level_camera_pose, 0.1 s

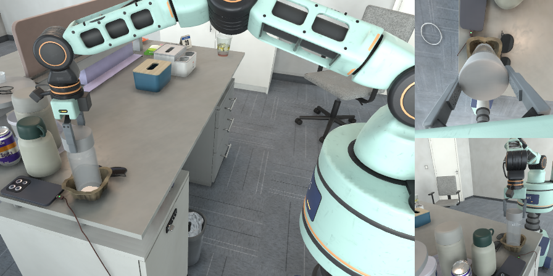R -304 437 617, 0 100 0, -7 0 100, 71. Camera 613, 3 56 83, 100 -5 0
R424609404500600500493500600071

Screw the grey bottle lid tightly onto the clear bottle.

R424611404500600500493500600058
